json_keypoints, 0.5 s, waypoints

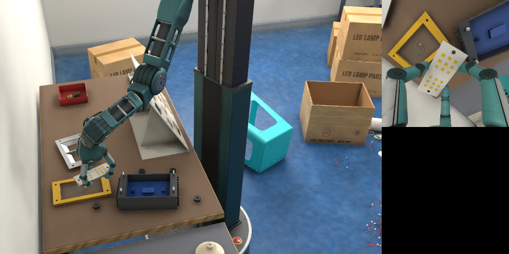R 520 70 130, 0 -1 -100, 5 100 -1, 60, tips 0 -44 153, 31 18 152, -31 18 151. Base. Camera 988 1107 1117, -53 -62 -58, -76 65 0
{"arm": {"points": [520.5, 71.1, 250.2, 518.3, 30.4, 130.4, 522.7, 110.3, 129.9], "thumb": [0.0, -44.3, 152.9], "index": [30.7, 17.7, 151.6], "middle": [-30.5, 17.6, 151.5]}, "base": [0.0, 0.0, 0.000]}

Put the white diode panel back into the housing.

{"arm": {"points": [522.3, 73.3, 251.9, 494.6, 56.5, 132.0, 549.8, 89.9, 131.9], "thumb": [0.0, -34.3, 150.9], "index": [27.3, 16.5, 151.1], "middle": [-25.5, 16.6, 150.4]}, "base": [0.0, 0.0, -0.001]}
